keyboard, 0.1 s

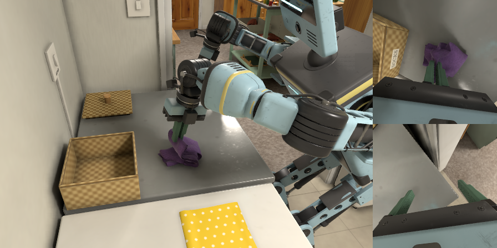R 57 466 1098, -33 94 8, 25 0 97, 110. L -23 484 658, -23 97 -1, 90 22 38, 6. Base. Camera 558, 0 55 83, 100 -1 0

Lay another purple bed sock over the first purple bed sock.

L> a4 f9 s1 q1 x2
